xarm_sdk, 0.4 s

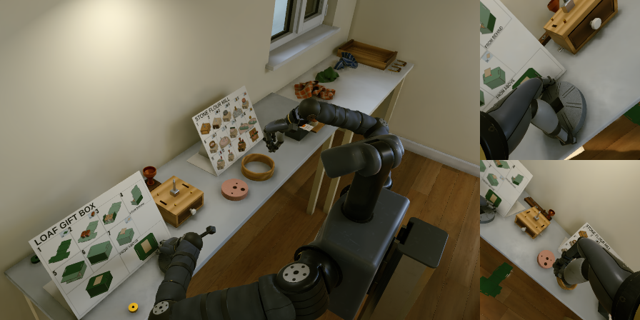R 455 -285 1137, 0 0 -100, 99 17 0, 0, tips 13 39 123, 21 48 125, 4 50 125, -12 51 122, -27 53 110. L 565 124 813, 0 0 -100, -98 17 0, 96, tips 15 14 121, 21 -114 119, 4 -114 122, -13 -111 120, -28 -105 102. Base. Camera -63 745 1954, 42 -67 -61, -81 -58 7
right.set_servo_cartesian([455.1, -285.5, 1136.7, 179.8, 0.0, 99.9])
right.set_gripper_position(0)
right.move_thumb(13.5, 39.3, 123.4)
right.move_index(21.4, 48.0, 124.8)
right.move_middle(4.5, 49.5, 124.6)
right.move_ring(-12.4, 51.0, 121.9)
right.move_little(-27.4, 53.4, 109.5)
left.set_servo_cartesian([564.9, 123.7, 812.5, -179.8, 0.0, -100.0])
left.set_gripper_position(850)
left.move_thumb(15.4, 14.4, 121.0)
left.move_index(21.3, -114.0, 118.9)
left.move_middle(3.6, -113.6, 121.8)
left.move_ring(-12.9, -110.8, 119.9)
left.move_little(-27.9, -105.0, 101.8)
base.move(0.0, 0.0, 0.0)

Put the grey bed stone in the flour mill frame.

right.set_servo_cartesian([455.3, -285.4, 1136.7, 179.8, 0.0, 99.9])
right.move_thumb(13.7, 42.4, 122.5)
right.move_index(22.5, 50.9, 124.8)
right.move_middle(4.0, 48.6, 124.4)
right.move_ring(-12.4, 51.4, 121.9)
right.move_little(-27.4, 54.1, 109.5)
left.set_servo_cartesian([565.0, 124.2, 818.6, -179.8, 0.0, -100.1])
left.move_thumb(15.5, -21.2, 125.0)
left.move_index(20.2, -95.6, 124.5)
left.move_middle(4.6, -97.5, 124.8)
left.move_ring(-11.9, -102.1, 121.8)
left.move_little(-28.1, -106.6, 101.2)
base.move(0.1, 0.0, 0.0)
